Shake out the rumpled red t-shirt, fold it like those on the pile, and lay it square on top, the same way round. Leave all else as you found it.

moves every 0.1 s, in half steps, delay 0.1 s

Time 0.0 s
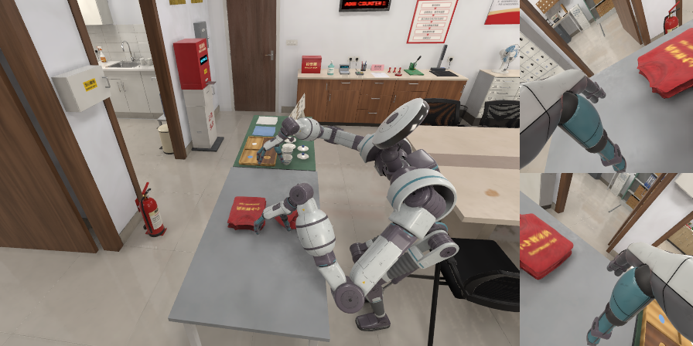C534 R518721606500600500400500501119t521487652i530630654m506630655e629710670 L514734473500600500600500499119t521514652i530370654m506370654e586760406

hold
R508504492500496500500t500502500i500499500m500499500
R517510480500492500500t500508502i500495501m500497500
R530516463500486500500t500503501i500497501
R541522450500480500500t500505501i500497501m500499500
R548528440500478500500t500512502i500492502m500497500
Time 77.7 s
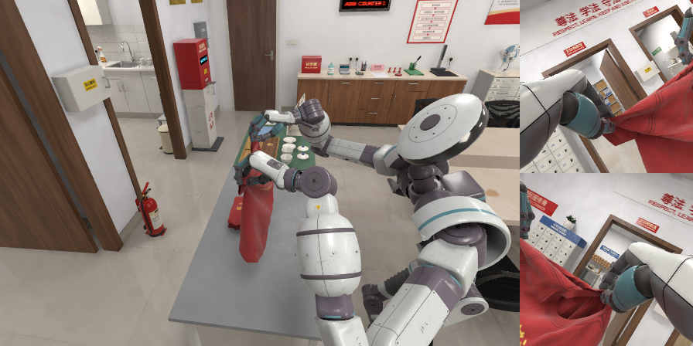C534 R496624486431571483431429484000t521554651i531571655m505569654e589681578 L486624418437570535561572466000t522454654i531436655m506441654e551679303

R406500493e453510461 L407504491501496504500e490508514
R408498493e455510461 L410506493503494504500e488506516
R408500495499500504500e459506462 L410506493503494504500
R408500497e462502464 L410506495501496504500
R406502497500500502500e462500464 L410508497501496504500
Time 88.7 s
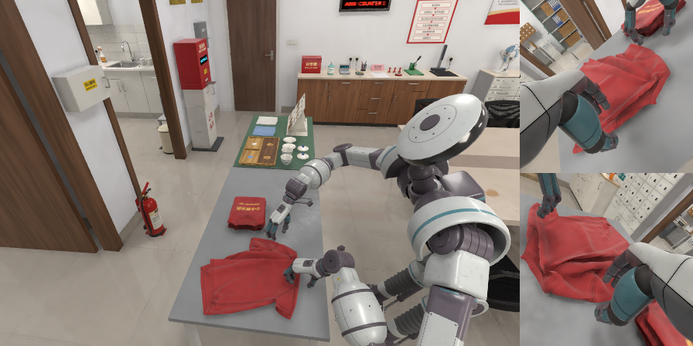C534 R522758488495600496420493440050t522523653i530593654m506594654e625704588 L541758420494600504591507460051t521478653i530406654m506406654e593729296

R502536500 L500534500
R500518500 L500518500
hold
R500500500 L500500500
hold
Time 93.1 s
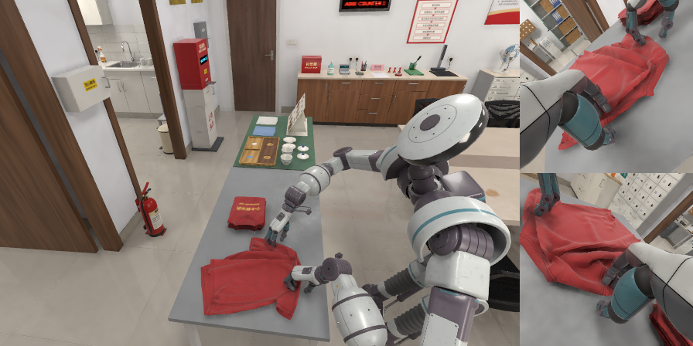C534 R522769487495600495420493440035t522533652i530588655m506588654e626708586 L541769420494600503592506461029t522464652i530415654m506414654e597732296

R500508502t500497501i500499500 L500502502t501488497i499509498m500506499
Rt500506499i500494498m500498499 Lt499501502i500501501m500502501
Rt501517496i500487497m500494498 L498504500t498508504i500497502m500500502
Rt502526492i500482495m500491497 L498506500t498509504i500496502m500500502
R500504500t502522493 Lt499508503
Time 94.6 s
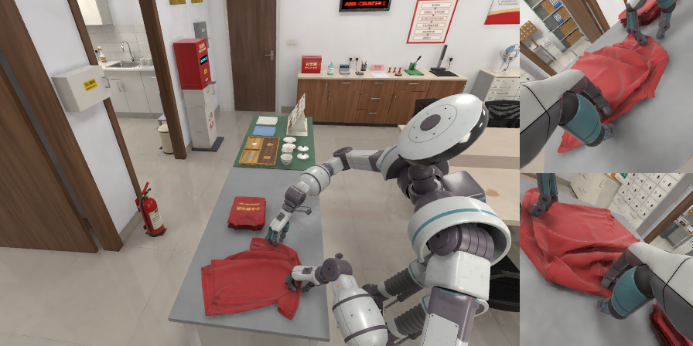C534 R522769487495600495420493440023t522539653i530581655m506582654e626709586 L541769420493600503592507461019t522459652i530420654m506420654e598732296

R503508504t500506499i500495499m500498500 Lt501491498i500507498m500504499
Rt501516495i500489496m500495498 Lt502481494i500514496m500508498
Rt503527490i499482494m500491496 L498506500t503471489i500519493m500510496
Rt503528489i499482494m500490497 Li500515495m500509497
Rt502518492i500488496 Lt502484493
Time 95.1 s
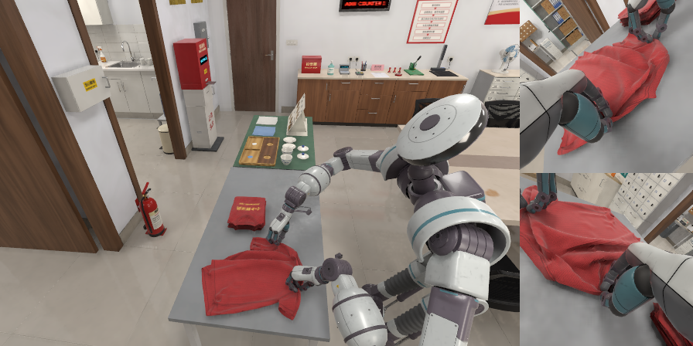C534 R522770488495600496420493440000t522552649i529571652m506575652e626709586 L541770420494600503592507461000t523446649i530428652m506428651e598733296

R500502500t503516493 L500504500t501488495i499510497m500502500
R500504500t503512496i500488496 L500506500t501491497i499508498m500500501
R500506500t503503500i499492498m500501501 Lt500497499i499505499m500499501
R500506500t502497502i499495499m500502502 Lt500500501i500503500m500498502
R500508500t502495503i500497500m500503502 Lt500503502i500501501
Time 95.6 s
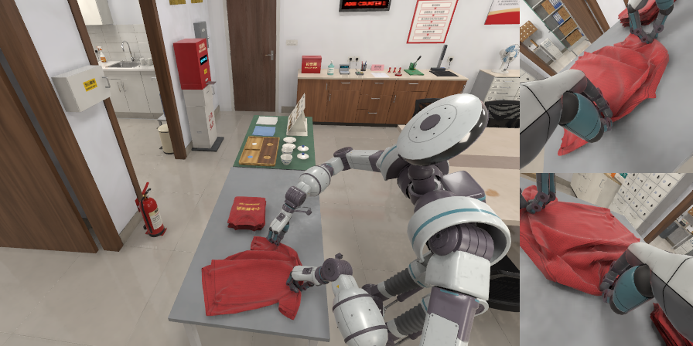C534 R522770488494600495420493440000t520557648i530570653m506571652e626709586 L541770420493600503592507461000t522447649i530428653m506430652e598733296

Rt501493503i500501501 Lt500504502i500499501m500497502
Rt501493503i500502501m500503502 Lt500504502
Lm500498501
Rt501493502i500503501 Lt500503501
Rt500492503i500502502m500501502 Lt499504501i500499501m500500501
R500508500t500493502i500503501m500502501 Lt500503501i500497501m500498501
Rt501504499i500496499m500499500 Lt500493498i500503499m500501500
R500508500t502515495i500489496m500495498 Lt502484495i500509497m500504499
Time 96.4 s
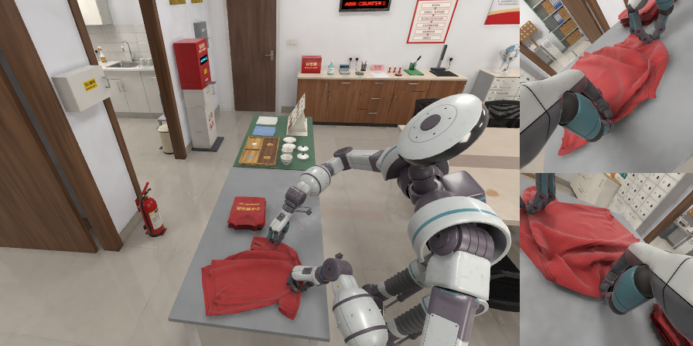C534 R522770487494600495420492440000t521551651i530570654m506572654e626709586 L541769420493600504592508461002t522452652i530429654m506429653e598733296

Rt503523490i499484493m500492497 L498506498t503475490i500515494m500507497
Rt503523490i499485493m500492497 Lt503474488i499518493m501508497
Rt504521490i499484493 L500506500t503474488
Lt503474488
R498506502t506521490i500483493m501496499 Li500519492m500506497
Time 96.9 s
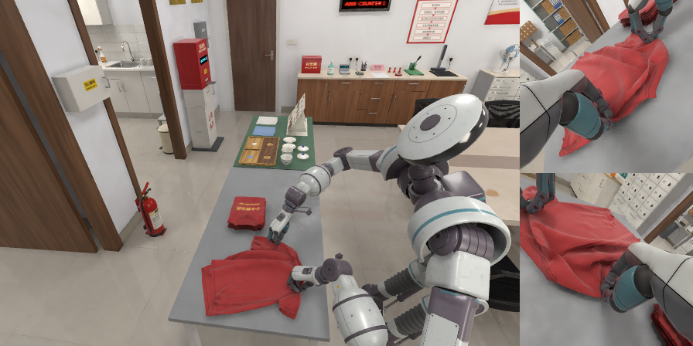C534 R522770487494600495420493440000t519558649i529567653m506566651e626709586 L541769420493600504592508460000t522447651i529429653m506433652e598732296

Lt504473487
R498508500
R500508500t505522490m500495498
Ri499482493
hold
Ri499482492
Rt505523489m501495497
hold
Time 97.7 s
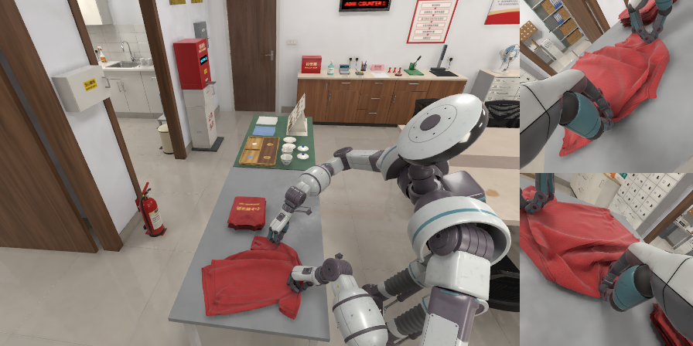C534 R522770488494600495420492440000t521558650i532566653m506565652e626709586 L541769420493600503592508461000t522447651i531429653m506433652e598732296

hold
R502500498i496483492 L498498498
R503490495500502500500 L493490497498502500500
R503476495500504500500 L489476496498504500500
R505464495500506502500i499481491 L487464494500506500500
R505458493500506502500 L485458492500506500500
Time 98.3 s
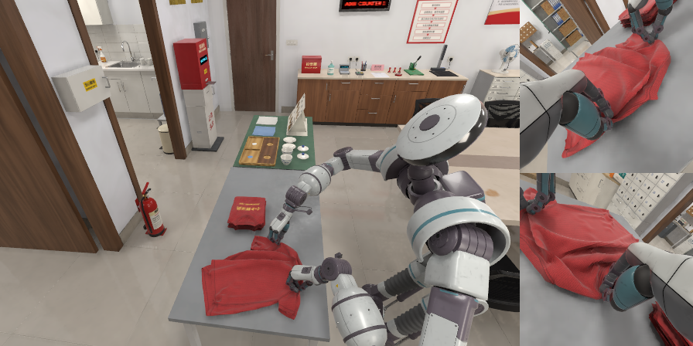C534 R522768487494600495419492441000t520558650i530568654m506565652e626708587 L539767420493600503591507459000t522446651i531429653m506433652e596731296

R507458493500506500500 L485458492500506500500
R505458493500506500500i497481492m500494498 L485458494500506500500
R498512502500498500500 L502510502500498500500
hold
R498522502i500480491
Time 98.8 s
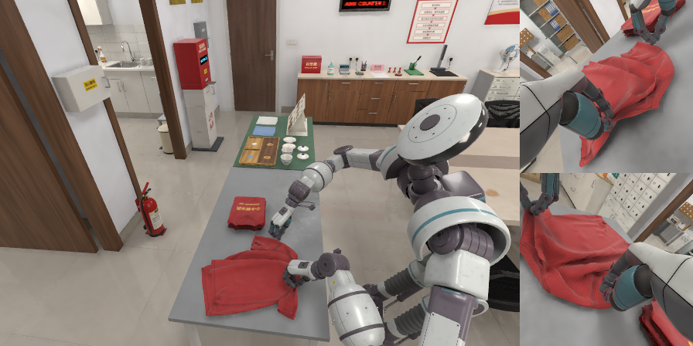C534 R523760486493600496418491444000t519559650i529568654m506565652e626706587 L536759418493600503590508456000t522446651i531430653m506433652e593727294

Rt506523489i501479491
hold
hold
Rm501494497
hold
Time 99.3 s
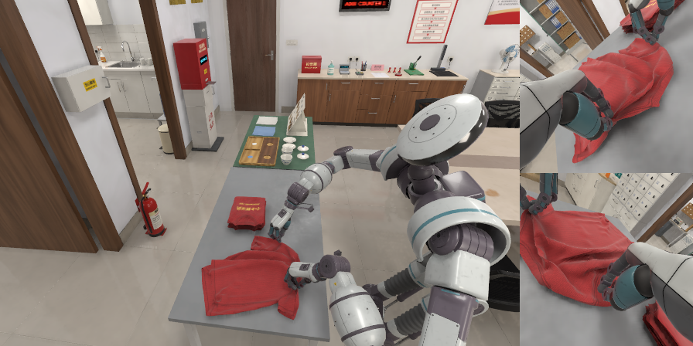C534 R523763486493600495418492443000t521559650i534566654m506565652e626707587 L538762419493600503590508457000t522446651i531430653m506433652e594729295

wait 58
Rt504519491i495484492m500495497
Rt502505497i496493496m500500499
Rt501488503i497503500m499507502
Rt502483504i499507501m500509502
hold
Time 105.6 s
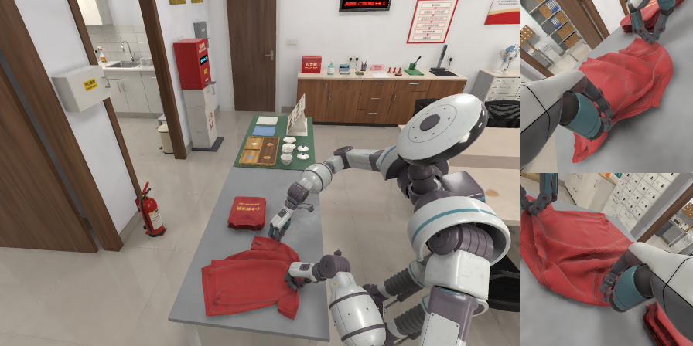C534 R523763486493600495418492443000t520555650i530568654m506569653e626707587 L538762419493600503590508457000t522446651i531430653m506433652e594729295

hold
Rm500501500
hold
Rt500497500i500502500m500502500
R498500502500496502500t500494499i500505499m500505500
R498498502498494502500t500498500i500502500m500502501
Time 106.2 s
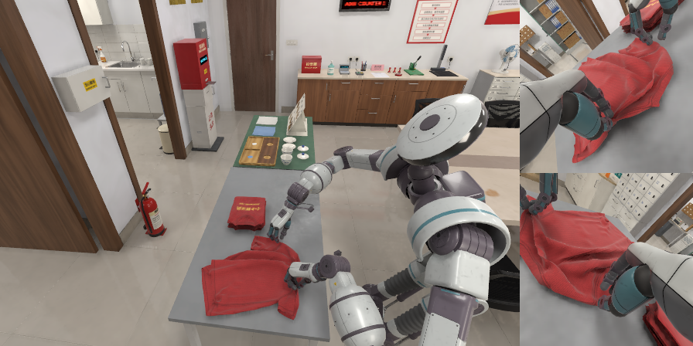C534 R523763486493600495418492443014t522541654i529575655m506575654e626707587 L538762419493600503590508457000t522446651i531430653m506433652e594729295

R498498502496496503500t500496500i500504500m500504500
R500500500496496503500t500498500i500502500m500502500
R500504500t500495500i500505500m500505500
R500508500t500492500i500507500m500507500
R500514500t500490500i500510500m500510500
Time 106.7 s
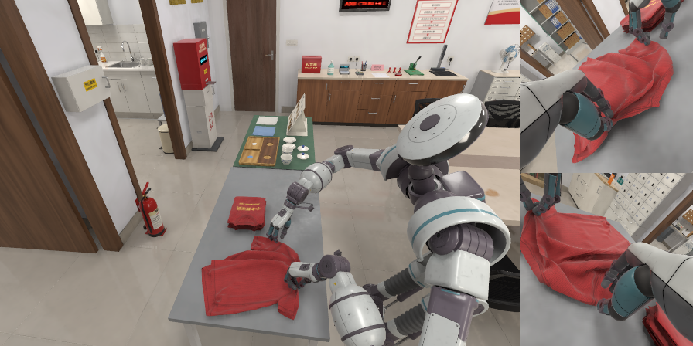C534 R523763486491599493421489440026t521535653i529581655m506581655e627706588 L538762419493600503590508457000t522446651i531430653m506433652e594729295

R500518500t500491500i500509500m500509500
R500520498
R500514498
R500508500
hold
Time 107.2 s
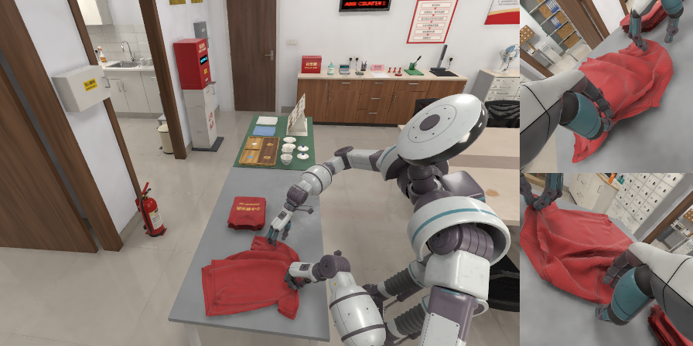C534 R523767486492599493421489440046t521525653i530591655m506592655e628708587 L538762419493600503590508457000t522446651i531430653m506433652e594729295

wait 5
R500504500
R500506500
R500506500
R500504498
R500506498
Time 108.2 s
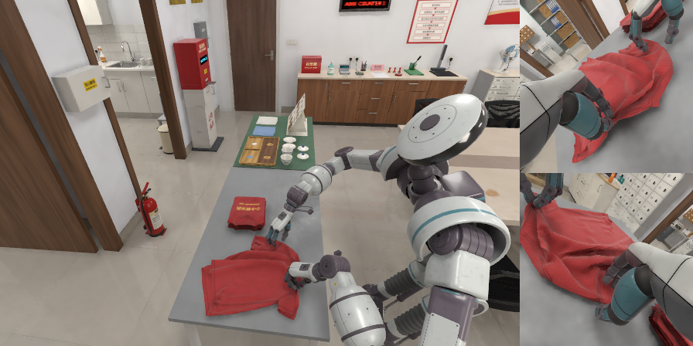C534 R523768486491599493421489440046t521525653i530591655m506592655e628708587 L538762419493600503590508457000t522446651i531430653m506433652e594729295

R500506500
R500506500
R500506500
hold
Rt500499500
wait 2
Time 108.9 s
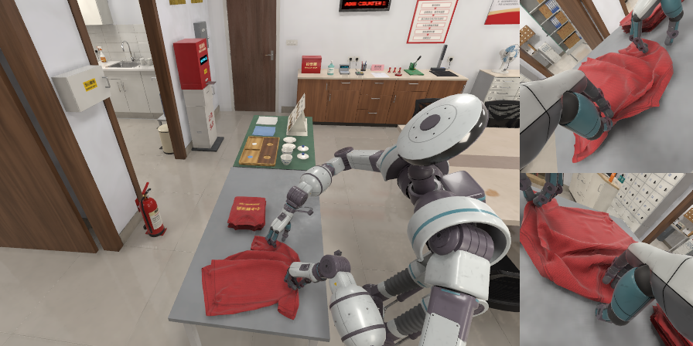C534 R522769486492599493421490440046t521525653i530591655m506592655e627709587 L538762419493600503590508457000t522446651i531430653m506433652e594729295

R500504500
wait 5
Rt500499501
hold
hold
hold
hold
Rt500498500
hold
hold
hold
Rt500501500i500498500m500498500
Rt500504499i500497499
R500506500t501511498i500493499m500496499
Rt502521496i500488498m500494498
Rt503530492i500482496m500490497
Rt502525493i500484496m500491498
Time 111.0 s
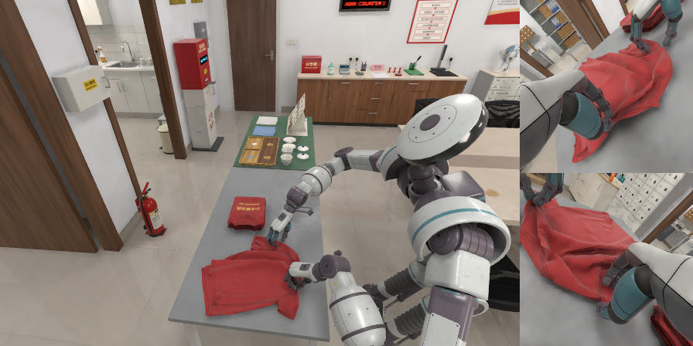C534 R522769486492599493421489440031t522534652i529584654m506588654e627709586 L538762419493600503590508457000t522446651i531430653m506433652e594729295

R500502500t498487503i500506502m500502501
R500504500t498482506i500509503m500504502
R500508500t498489504i500504502m500502501
R500508500t500501501i500497500m500498501
Rt500500501i500497500m500498500
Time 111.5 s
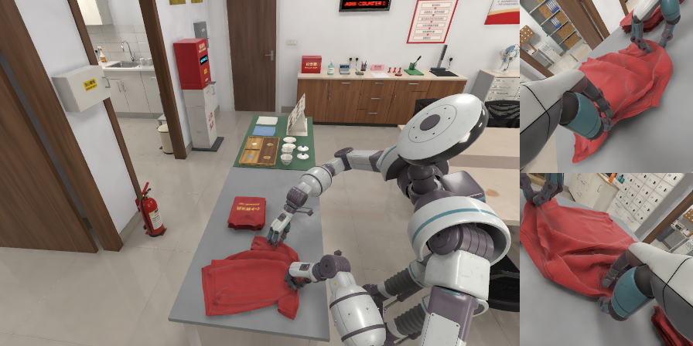C534 R522770486491599493421489440021t522541651i530581654m506584654e628709586 L538762419493600503590508457000t522446651i531430653m506433652e594729295

Rt500498501
Rm500499500
R500508500t500496501i500501500
R500506500t499494502i500502501
Rt500496501m500501500
Rt500501500i500498500m500499500
Rt500506498i500494498m500497499
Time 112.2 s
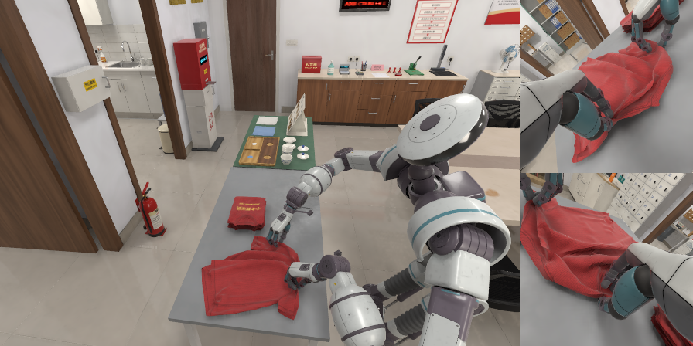C534 R522769486492599493421489440020t522541652i530580655m506582654e627709586 L538762419493600503590508457000t522446651i531430653m506433652e594729295

Rt501509498i500492498m500496499
Rt502517495i500489496m500494498
Rt503522492i500486495m500492498
Rt502520492i500486495m500492498
R500504500t502519492m500494498
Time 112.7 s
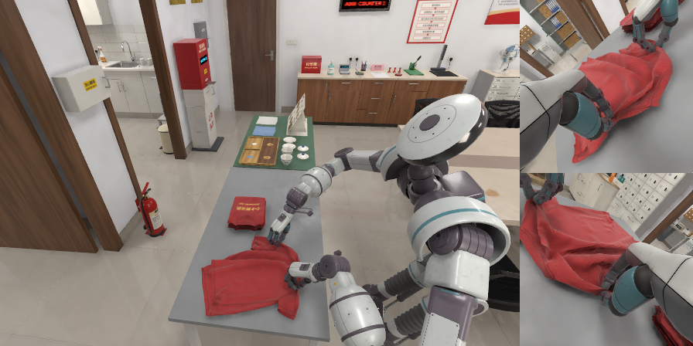C534 R522770486492599493421489440000t523552649i530571652m506574652e628710586 L538762419493600503590508457000t522446651i531430653m506433652e594729295

R500506500t502517493m500496499
R500508500t501513495i499488496m500498500
Rt501508498i499491498m500500501
Ri499490497m500499500
Rt501509497
R500508502t501512496i500487496m500497500
Rt503521491i500482493m500494498
Rt503522490i500481492
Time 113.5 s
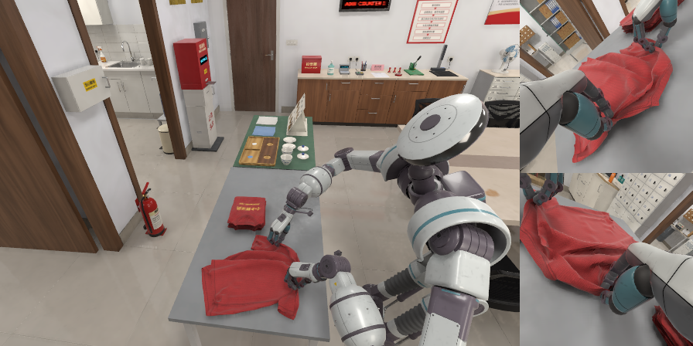C534 R522770486491599493421489440000t522553650i529571653m506571652e628710586 L538762419493600503590508457000t522446651i531430653m506433652e594729295

R500506502t503523490i499480492m500494498
R500506500
hold
Rt503524489i499479491m501495498
Ri499478491
hold
Rt503524489
R498508502
hold
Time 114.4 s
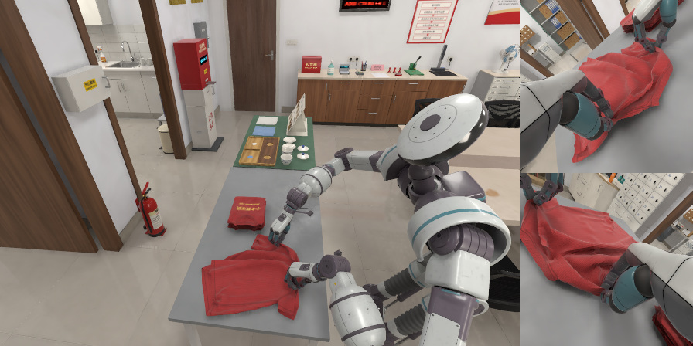C534 R522770486491599493421489440000t522554650i528571654m506567652e628710586 L538762419493600503590508457000t522446651i531430653m506433652e594729295

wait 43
R498490500502504500500 L489488498500502500500
R498468498502508500500 L481472495500504502500
R495438495502510500500m500495498 L470454491502508502500
R497418494500514500500 L464442488502510502500e472456480
R497410492500514502500 L460432488503508504500e468452481
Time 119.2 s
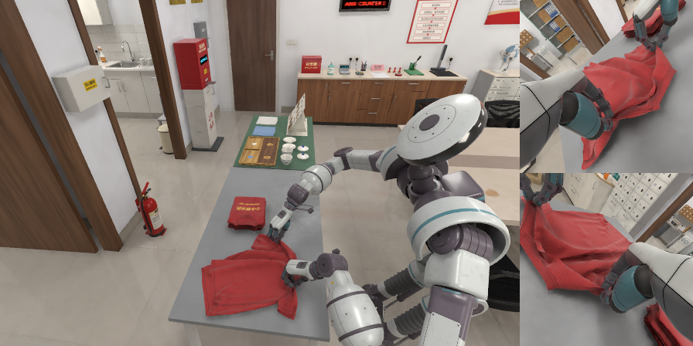C534 R522761485491599494417490445000t522554651i528571654m506567652e627709586 L533755417492600504588509454000t522446651i531430653m506433652e592726293

R497412492501514504500i501477491 L458430491503508506500e473458486
R493412493499510506500 L456428493505504507500e478466489
R491414495495508509500 L454428491506502509500
R487416496496508511500t502526488m500495498 L454426493508500509500
R485416494496508511500 L457422497508500511500
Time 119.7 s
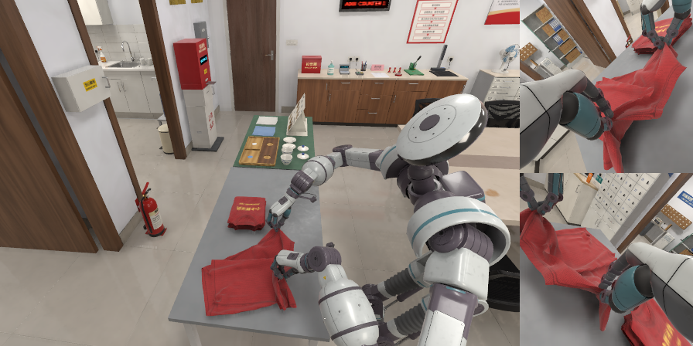C534 R520738484485599493413484454000t524554651i533569655m506566652e623704588 L522736415486599508585516450000t522446651i531430653m506433652e585715290

R481418495496508511500 L457420497506500511500
R479418495494508511500i496478490m501495498 L455422497506500511500
R475418498494508511500t502526488 L453420498508500511500
R475418498496506511500 L455418497508500511500e476472502
R475418498496506511500i498477490 L459418495506500511500e474470502
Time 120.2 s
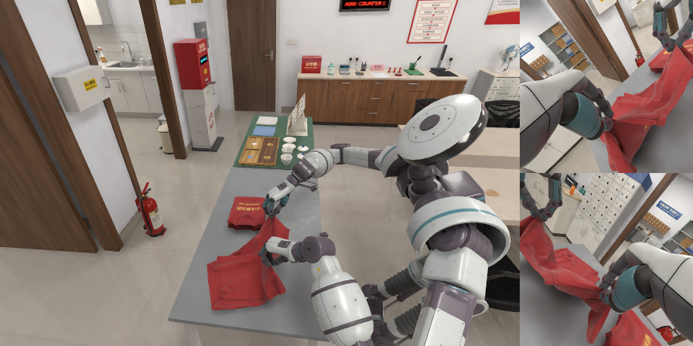C534 R514717483475596490412473461000t523555651i531570655m506565652e619701587 L510715414477596514583527451000t522446651i531430653m506433652e579710290

R477418498496508511500 L463418494506500511500e476474504
R480418499494508513500 L467418495508500511500e479478508
R480414501494508513500m500494497 L467416497508500511500e479476506
R482416501496506513500 L469416499506498513500
R480414499496506513500 L471416499506498513500
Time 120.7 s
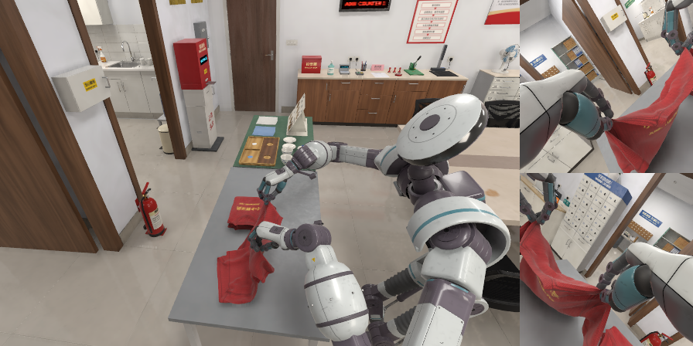C534 R508695482464593488413462469000t523555651i536567654m506566652e612697586 L500693413468593519580538453000t522446651i531430653m506433652e573703291

R482418499498506512500t503526487 L475416498508498513500
R482414499498506514500 L475416498508498511500
R484414499496506515500i492480491 L477414498506498511500
R484414501496506513500 L478414500506500513500
R484414503496506513500 L478414500506500513500e474474512
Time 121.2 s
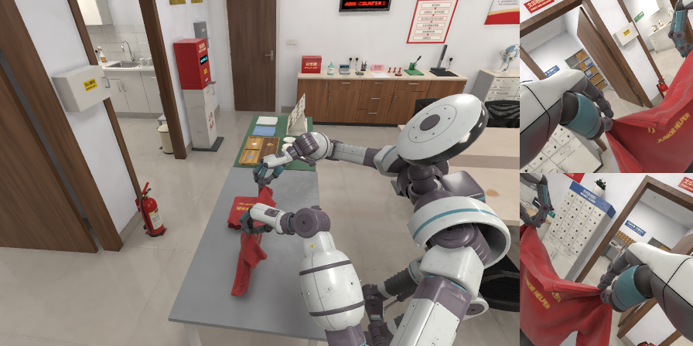C534 R503672482453587487417451474000t520555651i530569655m506566652e603692584 L493671413458588523576548457000t522446651i531430653m506433652e566697294

R482412503496506515500t506526488i501477490 L479414497506498513500e474470512
R484412499496506515500 L481412497508498511500
R486412500496506513500 L484410499508498511500
R486412500498506512500 L484410499508498513500
R486416500498506512500 L486414500506498513500
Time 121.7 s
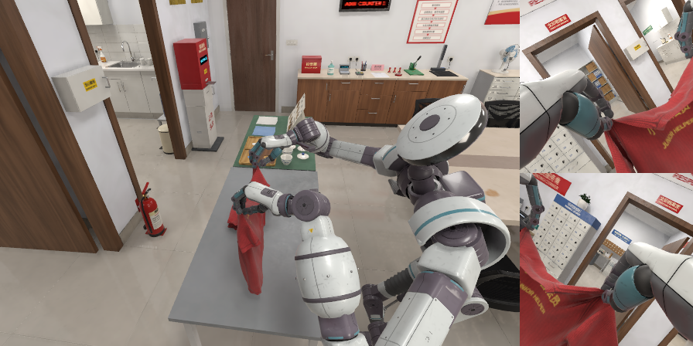C534 R498649482443581487421441481000t519555651i526569654m505566652e594685581 L488648413449581528571558461000t522446651i531430653m506433652e559690298

R488430500498506512500 L490430500506498511500
R492448501497504509500 L494448501505500507500
R496474501499502504500 L496472501503500504500
R498490500
hold
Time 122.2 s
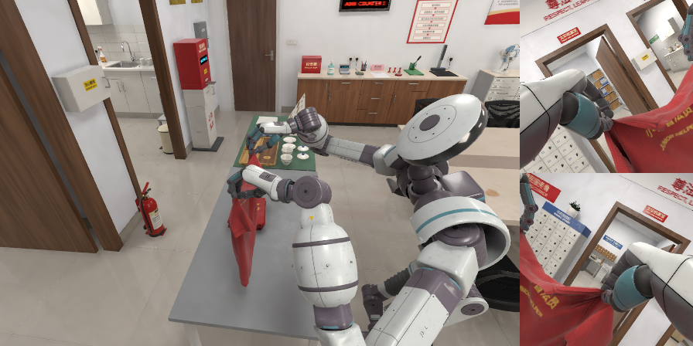C534 R496635482437577488425436484000t519555651i526569654m505566652e588679578 L485633413443577531567564464000t522446651i531430653m506433652e553686302

hold
hold
hold
E500499
E500488
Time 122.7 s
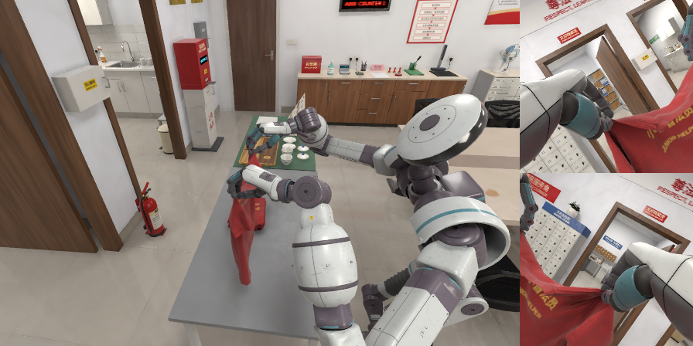C534 R495635482437576488425436484000t519555651i526569654m505566652e588680578 L485634413443576530567565464000t522446651i531430653m506433652e553686302

E500473
E500464
E500471
hold
hold
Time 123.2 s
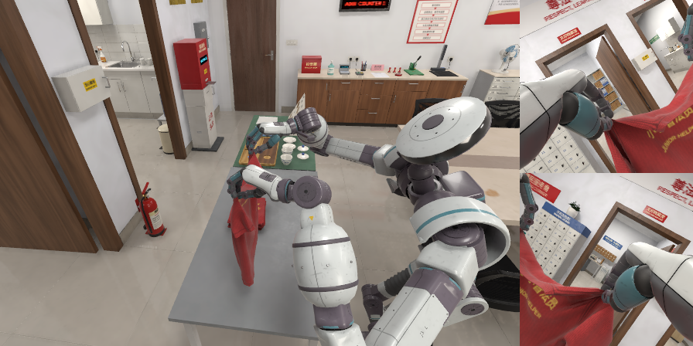C534 R495635482437576488425436484000t519555651i526569654m505566652e588680578 L485634413443576530567565464000t522446651i531430653m506433652e553686302

hold
hold
hold
hold
hold
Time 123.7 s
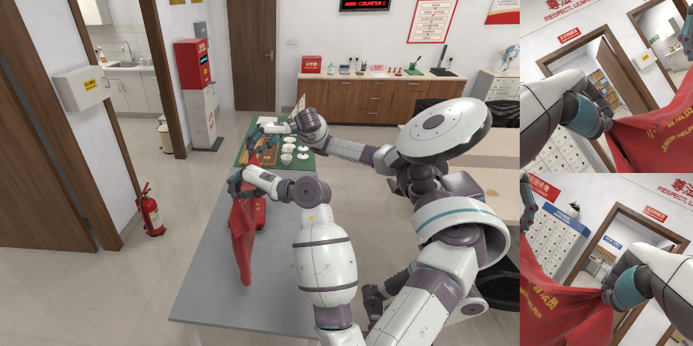C534 R495635482437577488425436484000t519555651i526569654m505566652e588680578 L485634413443576530567565464000t522446651i531430653m506433652e553686302

hold
hold
hold
hold
hold
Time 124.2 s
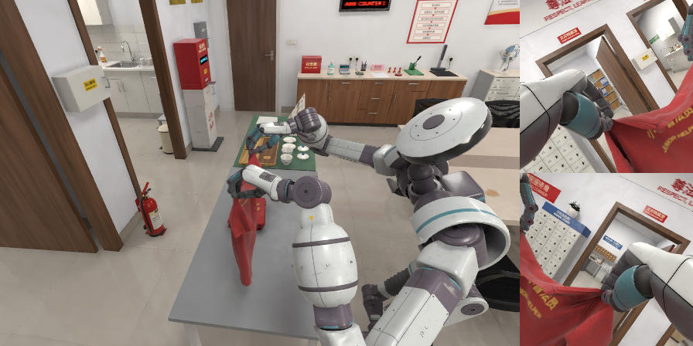C534 R495635482437577488425436484000t519555651i526569654m505566652e588680578 L485634413443576530567565464000t522446651i531430653m506433652e553686302

hold
hold
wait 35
R499486506501500492500 L499488496495498493500
R496472513502502486500 L499478492491496485500
R496468515501504484500 L498474490491494485500
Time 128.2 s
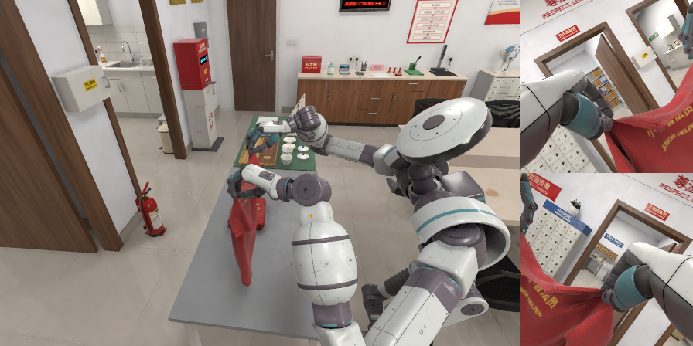C534 R495633483440579488423438484000t519555651i526569654m505566652e587678578 L485632412445579528570562463000t522446651i531430653m506433652e552685303

R498482511501504484500 L497484492493496485500
R499486508502502486500 L497486492494498487500
R495478507504502487500 L493478495494498489500
R475432508503502491500 L474434502495498493500
R459394507 L457394509e454422552
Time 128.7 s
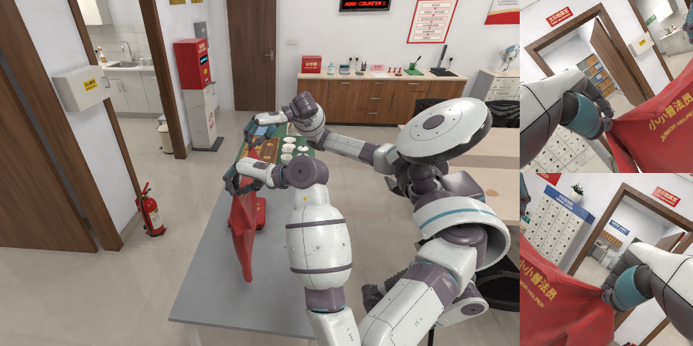C534 R495628486450586491415449485000t519555651i526569654m505566653e582669576 L484627410455586522577551462000t522446651i531430653m506433652e547675307

R466416506 L467414508
R492480501 L492480503
R532570495e528550522 L531570493
R559624490e558582541 L561626486
R549604492e550566534 L551604488
